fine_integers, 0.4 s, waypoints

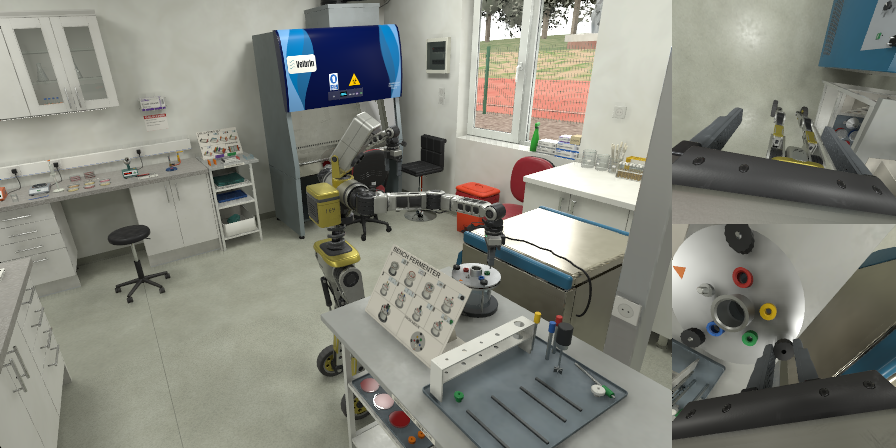R 400 -602 182, 0 0 -100, 57 82 0, 26. L 407 165 373, 0 0 -100, 0 -100 0, 110. Base. Camera -701 -1733 1004, 34 86 -39, 92 -39 -7
40018,-60189,18219,-9366,-29948,5,2583,40704,16522,37334,31406,25,0,11000,0,0,0

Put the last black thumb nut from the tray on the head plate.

40098,-60005,17019,-9362,-29943,6,27,40784,16476,37326,31407,28,-7,11000,-46,0,-1
